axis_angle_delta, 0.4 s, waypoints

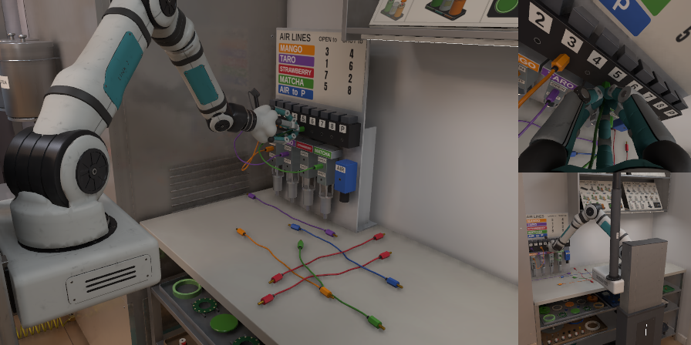R 766 306 282, 96 -5 -27, -13 -95 -27, 5, tips 0 -12 149, 9 -3 146, 5 8 147, -6 8 147, -9 -4 146. Base. Camera -85 -710 594, 55 77 -32, 81 -58 0

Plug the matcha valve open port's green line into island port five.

position: -0.5 0.0 -0.2; rotation: 0.77 0.00 -0.64 0.1; gripper: 0.0; thumb: 0.0 0.4 -0.2; index: -1.0 0.4 -0.6; middle: -0.2 -0.5 -0.3; ring: 0.4 -0.4 -0.3; little: 0.8 0.4 -0.4
base: 0.1 0.0 0.0
